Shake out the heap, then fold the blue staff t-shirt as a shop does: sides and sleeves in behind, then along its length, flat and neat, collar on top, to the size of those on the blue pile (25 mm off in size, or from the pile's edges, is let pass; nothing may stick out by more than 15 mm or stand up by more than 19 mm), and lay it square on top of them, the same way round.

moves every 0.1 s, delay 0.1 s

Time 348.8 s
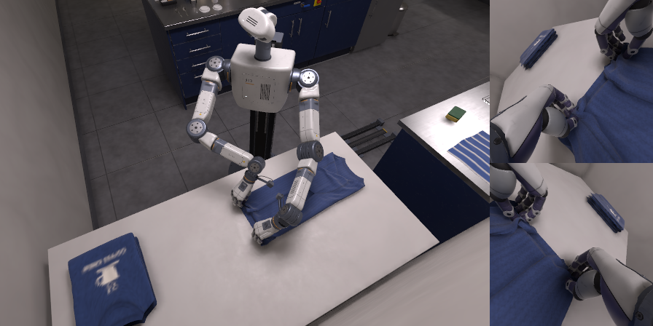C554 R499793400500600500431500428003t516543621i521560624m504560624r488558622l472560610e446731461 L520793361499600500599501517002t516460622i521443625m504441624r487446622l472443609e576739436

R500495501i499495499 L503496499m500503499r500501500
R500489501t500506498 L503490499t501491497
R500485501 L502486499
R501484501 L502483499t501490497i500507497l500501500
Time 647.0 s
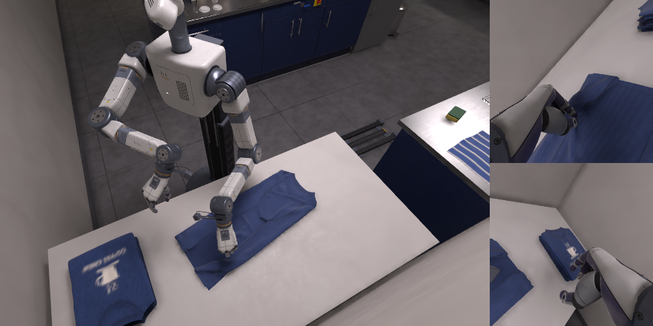C554 R420733367495600493444491418029t515516624i515577626m507543574r490541566l479539560e365688433 L480782338501600495484505599000t514461624i518450625m506456573r490459565l479461558e507747441

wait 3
Li500498500
Lt501500499i500493501m500500501
Lt500513502i499480504m499499515r500503506l500501501
Lt499532503i500459503m498481540r499497531l502504516
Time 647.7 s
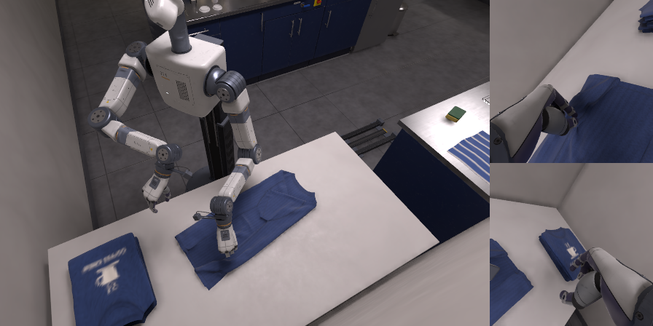C554 R420733367495600493444491418029t515516624i515577626m507543574r490541566l479539560e365688433 L480782338501600495484505599000t514462624i518448626m506457574r490460565l479461558e507747440

Lt501542500i503452498m498457547r497466554l498488542
Lt501539495i504467496m499448532r496441547l492454546
Lm500463511r498441521l492436524
Lt500511497i502491497m500482501r501466502l495456503
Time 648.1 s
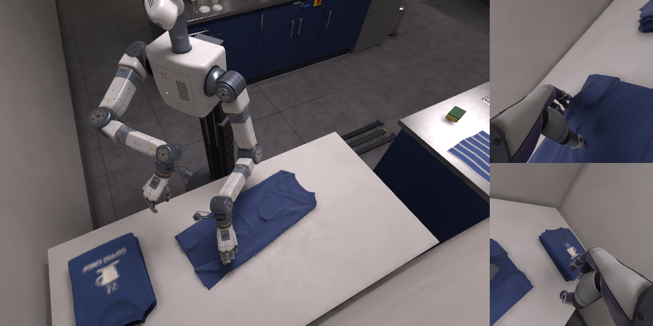C554 R420733367495600493444491418029t515516624i515577626m507543574r490541566l479539560e365688433 L480782338501600495484505599088t514507624i520400626m504410625r487417623l474433609e507747441

L500499500m500488500r501485498l500478494
Lt501500500i500497499
Ll500496498
Lt500497501i499500500m500501500r500502500
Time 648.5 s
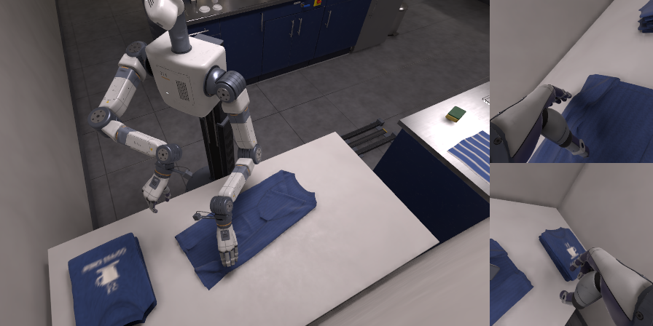C554 R420733367495600493444491418029t515516624i515577626m507543574r490541566l479539560e365688433 L480781338501600495484505599096t515513623i521396625m504394625r488393622l472398604e507747441

L500500498t500497501r500503500
L500500497500499500500t500495502i500505501m500505500r500504500l500501501
L500500496t500492502i500502500m500501500r500503500
L500500497t500494501i500503500m500504500r500504500
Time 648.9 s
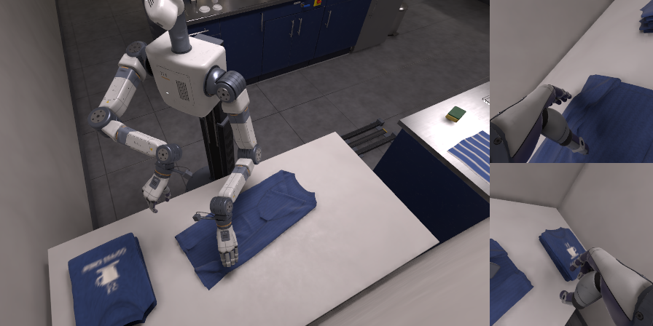C554 R420733367495600493444491418029t515516624i515577626m507543574r490541566l479539560e365688433 L480781337501600495483505598096t515510624i521398625m504397625r488397622l472398603e507747440

L500500497t500497501i500501501m500501500r500504500l500503501
L500500497500499500500t500494501i500504501m500502500r500505500l500504502
L500500497t500499500i500505500m500505500r500504500l500501501
L500500497t500501499i500508499r500504500l500504502
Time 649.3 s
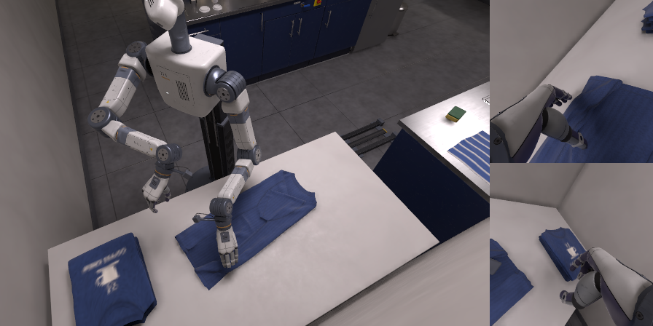C554 R420733367495600493444491418029t515516624i515577626m507543574r490541566l479539560e365688433 L480781336501600495482505598085t515501626i521402627m504400625r488403622l472402605e506747439

L501500497t500501499m500505500r500504500l500503501
L501500497t500496499m500505500r500505500l500505502
L500500497500499501500t500497500i500503500m500505500r500504500
Lt500495500i500505500m500505500r500505500l500503501
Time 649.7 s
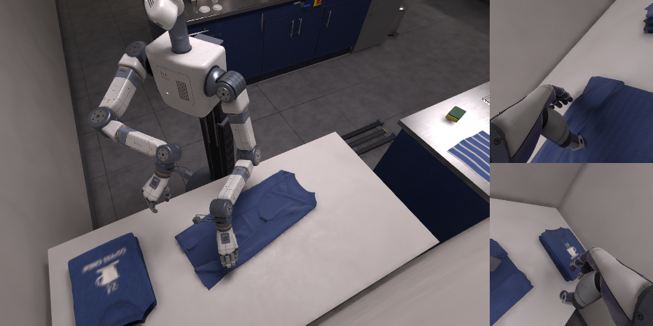C554 R420733367495600493444491418029t515516624i515577626m507543574r490541566l479539560e365688433 L480781335501600495482505598078t515500625i521408625m504407625r488408622l473409609e506747438

L500500498500499500500t500496500m500505500r500504500
L500500498t500491500i500505500m500505500r500505500l500503500
L500500498t500497500m500505500r500504500
Lt500497500i500505500m500505500r500505500l499500499
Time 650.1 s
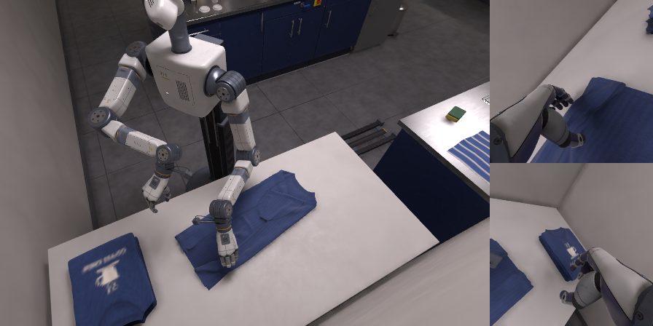C554 R420733367495600493444491418029t515516624i515577626m507543574r490541566l479539560e365688433 L480781334501600495481505598064t515493625i521414625m504413625r488414622l473415610e505747437

L500500498500499500500t500497500m500505500l499498499
Lt500492500i500505500m500505500r500505500l499497498
L500500499t500497500m500504500l499493498
L500501499t500497500i500505500m500505500r500505500l499492498
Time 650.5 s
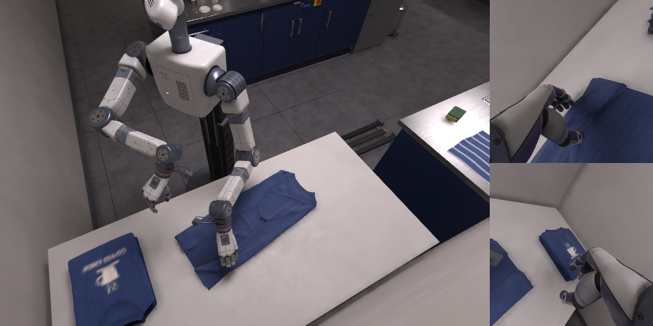C554 R420733367495600493444491418029t515516624i515577626m507543574r490541566l479539560e365688433 L480781333501600495480505598053t515488625i521420625m504420625r488419622l473417611e505746436

L500501499500499500500t500497500m500504500
L500500499t500496500i500505500m500505500r500505500
Lt500496500i500504500m500504500
Lt500495500i500505500m500505500r500505500
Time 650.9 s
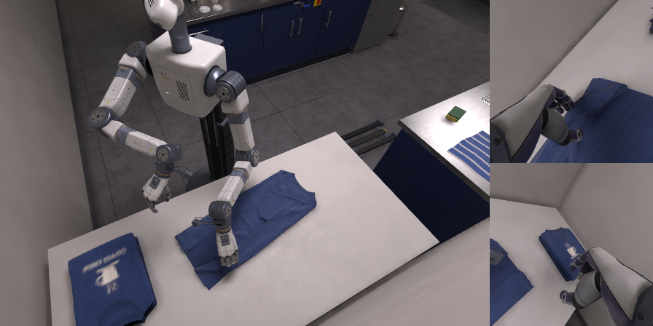C554 R420733367495600493444491418029t515516624i515577626m507543574r490541566l479539560e365688433 L480782333501600495479505598044t515485625i521425625m504425625r488425622l472410609e504747436

Lt500495500i500504500r500504500
L500502499500499500500t500495500i500504500m500504500r500504500
L500504499t500495500
L500508500t500495500i501503500m500503500r500503500
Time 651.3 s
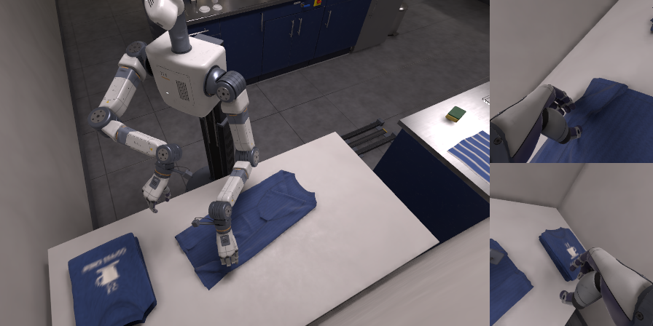C554 R420733367495600493444491418029t515516624i515577626m507543574r490541566l479539560e365688433 L480782333501600495478505597033t515479625i520431625m504430625r488430622l472410609e504746436

L500511500t500498499i501500500m500501500
L500514501t500494498i500503499m500503499r500503500
L500515500t500497500i500501500m500501500l500510500
L500513500t500493499i500503500m500502500l500522500
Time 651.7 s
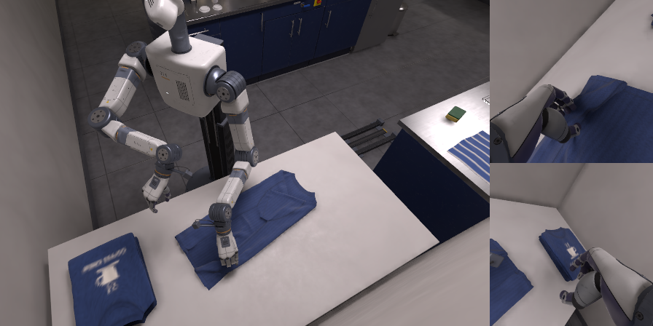C554 R420733367495600493444491418029t515516624i515577626m507543574r490541566l479539560e365688433 L480786333501600495478505597025t515473624i521433625m504433625r488433622l472410609e504747437

L500507500t501490498i500505499m500502499r500504500l500522499
Lt500502500i500499500m499500500r500501500l500500499
Lt499500500i500501500m500501500r500504500l500503500
Lt499506502i500498501m500499501r500498500l500501500
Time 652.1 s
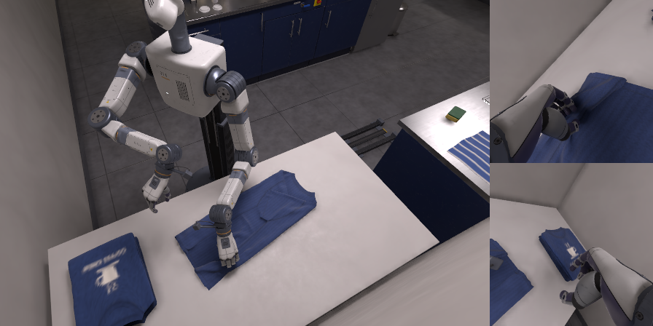C554 R420733367495600493444491418029t515516624i515577626m507543574r490541566l479539560e365688433 L480789333501600495478505597019t516469623i521435625m504434625r488436622l472428609e503747437

hold
hold
hold
L500502505
L499504509
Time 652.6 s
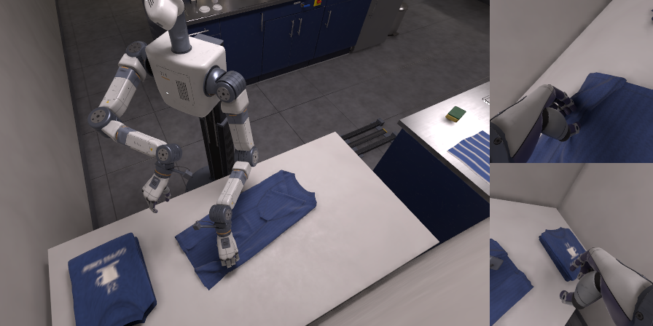C554 R420733367495600493444491418029t515516624i515577626m507543574r490541566l479539560e365688433 L480789333501600495478505597023t515473625i521434625m504434625r488434622l472431609e503747437

L499506507
L499506503
L500506501
L500505500t500497500m500501500r500504500l501505500
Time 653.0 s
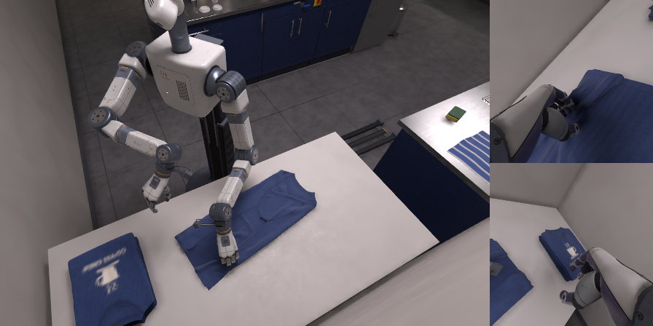C554 R420733367495600493444491418029t515516624i515577626m507543574r490541566l479539560e365688433 L480791335501600495478505597024t515473625i521434625m504434625r488434622l472431609e503748439

L500503501t501493498i500502499m500502499r500506500l501506500
Lt500498500i499500500m500501500r500502500l500502500
Lt500496499i500502500m500501500r500503500l500502500
Lt501492498i500504499m500502499
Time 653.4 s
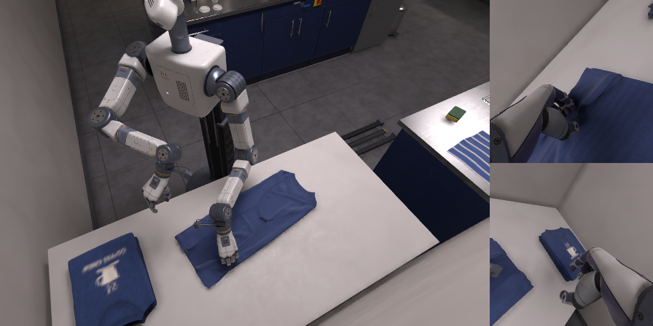C554 R420733367495600493444491418029t515516624i515577626m507543574r490541566l479539560e365688433 L480792335501600495478505597018t515468624i521435625m504435625r488438622l473436609e503748440

L500501501t501487496i500507498m500504499l500502500
hold
Ll500501500
L500501500t500497499i500502500m500503499r500501500l500501500
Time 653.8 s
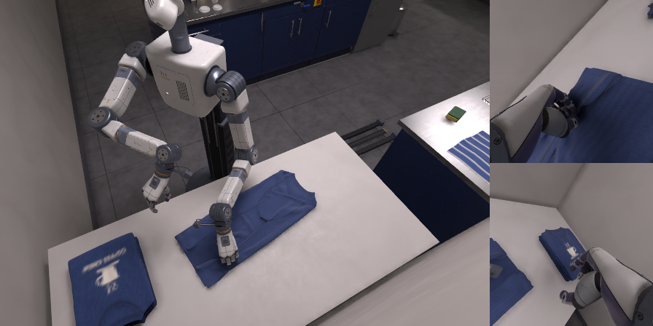C554 R420733367495600493444491418029t515516624i515577626m507543574r490541566l479539560e365688433 L480792336501600495478505597004t516458621i521441623m504437624r488440622l472438609e503748440

Ll500501500
Ll500501500
Lt500498500i500502500m500502500r500501500l500501500
Lt500498500l500501500
L500501500t500497500m500502500r500502500l500502500
L500501501t500497499i500502499m500502500
Lt500497499i500503499m500503500r500502500l500502500
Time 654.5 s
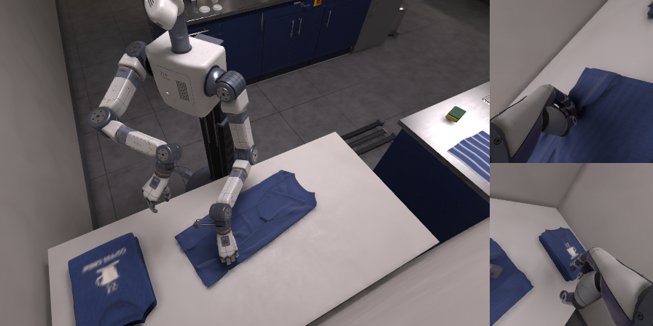C554 R420733367495600493444491418029t515516624i515577626m507543574r490541566l479539560e365688433 L480792336501600495478505597000t516455621i521443624m504440624r488442622l472440609e503748440

L500501501t500497499
Lt499506504i500500502m500503501r500505500l500505500
L500499501
Lt499503503i500502501m500503501r500505500l501505500
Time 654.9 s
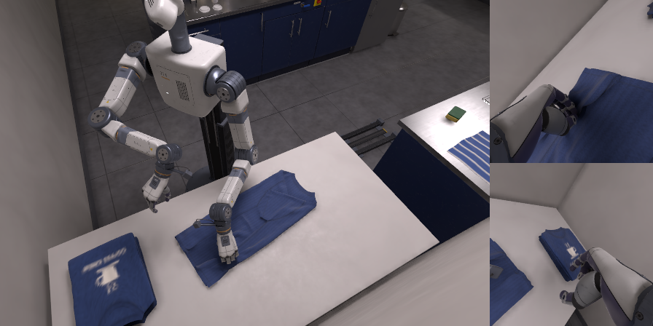C554 R420733367495600493444491418029t515516624i515577626m507543574r490541566l479539560e365688433 L480792336501600495478505597000t516456622i521443624m504443624r488445622l472443609e503748440

Lt500497501i500505500m500504500r500505500l501505500
Lt500495500i500505500m500505500r500505500l500505500
Lt500494500i500506500m500505500l500503500
Li500506499m500505500
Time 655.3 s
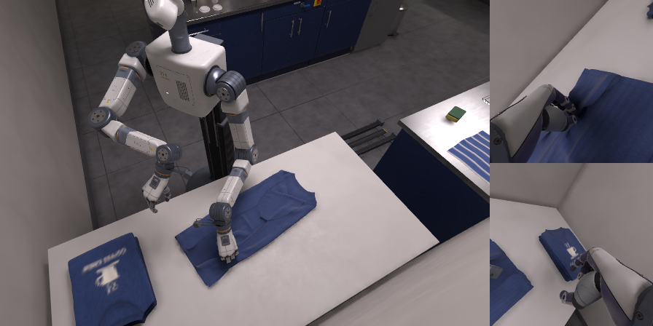C554 R420733367495600493444491418029t515516624i515577626m507543574r490541566l479539560e365688433 L480792336501600495478505597000t515458625i521447626m504446625r488452622l472450609e503748441

Li500506498m500506500
Lt501491497m500501499
Lt502485495i499508497m500502498
L500501500t502480493i498511496m500503497
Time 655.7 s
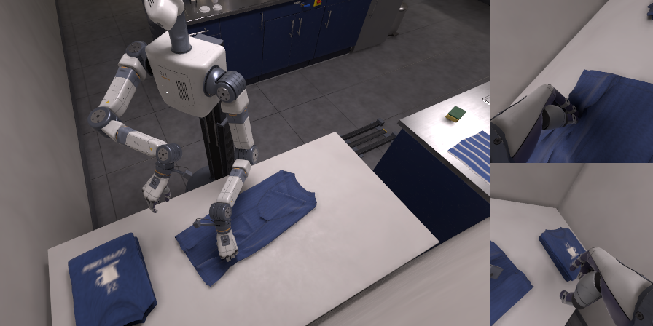C554 R420733367495600493444491418029t515516624i515577626m507543574r490541566l479539560e365688433 L480792336501600495478505597000t514457626i522449626m504450626r488454622l472451609e503748440

hold
hold
L500499500
L500493500t503486495i500509497m501502499r499498500l500499500
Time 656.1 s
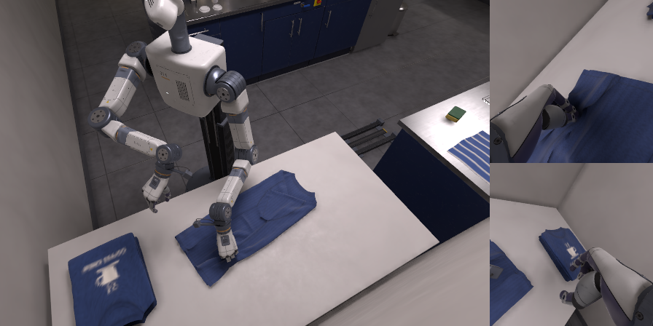C554 R420733367495600493444491418029t515516624i515577626m507543574r490541566l479539560e365688433 L480792336501600495478505597000t513455625i520448626m503450625r488454622l472451609e503748441

L500486500t503494498i500505498m501500500r499496500l500496500
L501480499499502500500t502509500i500494500m500492501r500488500l500490500
L501478500499504500500t501505499i500497500m500497500r500494500l500495500
L503478500498506500500t501512499i500489500m500489500r501492499l500491500
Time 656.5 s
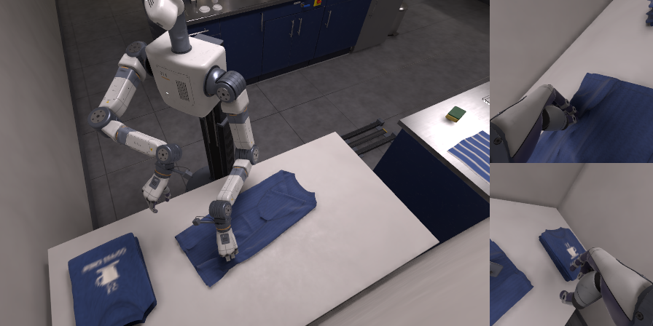C554 R420733367495600493444491418029t515516624i515577626m507543574r490541566l479539560e365688433 L480786336501600494480506598000t514459625i521448626m504445625r487446622l472445609e504748440

L505478500497508500500t501504500i500494500m500498500r500497500l500496500
L508478499497509500500t500510500i500489500m500491500r500491500l500492500
L510479499497510500500t500504500i500495499m500497500r500494500
L513482499497509500500t500508500i500491499m500492500r500491500l500491500
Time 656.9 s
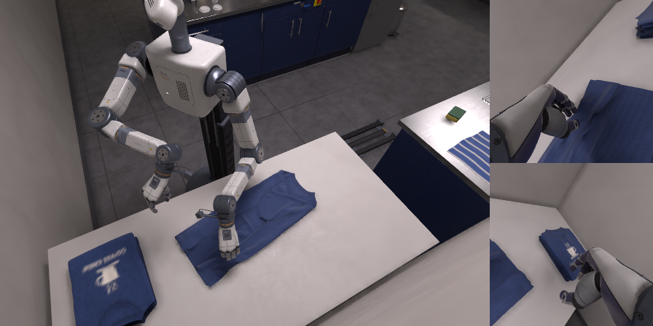C554 R420733367495600493444491418029t515516624i515577626m507543574r490541566l479539560e365688433 L482777336501600491491509599015t515468625i521439626m504438625r487438621l472437609e510746440

L514486499497509500500t500503500i500496499m500497500r500496500l500495500
L513489499498508500500t500506500i500494500m500494500r500495500l500494500
L512492498498506500500r500497500
L508495499499503500500
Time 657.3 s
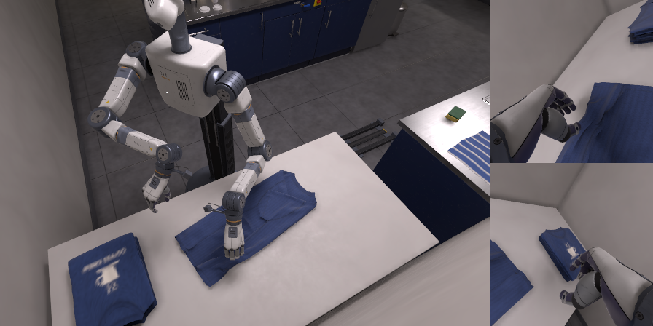C554 R420733367495600493444491418029t515516624i515577626m507543574r490541566l479539560e365688433 L487771335500599487503513599028t515474624i521432625m504432625r488431621l472429609e519743441

hold
hold
hold
Rt500499500i500502500
Rt500493501i501509501m499501511r500500503l500500501
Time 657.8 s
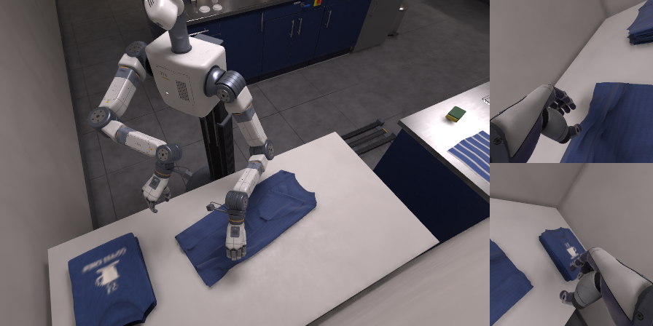C554 R420733367495600493444491418029t515516624i515577626m507543574r490541566l479539560e365688433 L489771335499599486504514599032t515476624i521430625m504430625r487430621l472428609e522742441

Rt500483501i503518501m498512532r499501525l501497512
Rt500476499i505520499m498540546r497525550l499509537
Rt501479498i505517498m498559536r497554549l494542546
Ri503511498m500541517r498562527l491562528
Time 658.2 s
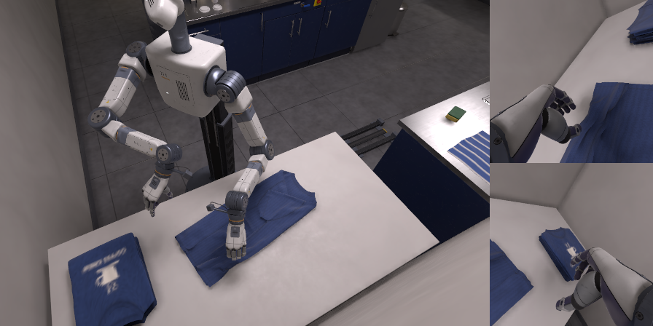C554 R420733367495600493444491418072t515496625i519598626m504568618r488552608l479541589e365688433 L489771335499599486504514599032t515476624i521430625m504430625r487430621l472428609e522742441

Rm500522501r500535506l495549505
Rm500510499r501515498l500523494
Rr500507498l500511495
Rr500506499
